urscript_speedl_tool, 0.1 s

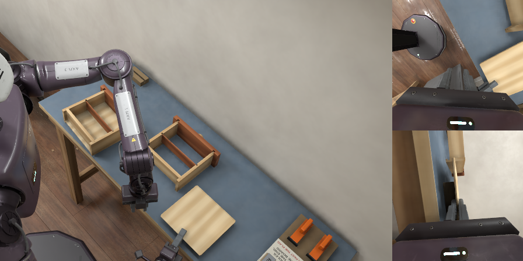R 131 1331 590, 48 0 88, 0 -100 0, 5. L -25 1250 637, 0 100 0, 99 0 17, 28. Base. Camera 1367, 10 78 62, 99 -13 0

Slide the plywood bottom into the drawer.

speedl(in_tool([0.033, 0.050, -0.103, 0.00, 0.00, 0.00]), a=5) # right
rq_move(255) # right
speedl(in_tool([0.176, 0.103, -0.017, 0.01, 0.01, -0.53]), a=5) # left
rq_move(172) # left
set_base([0.000, 0.000, 0.00])
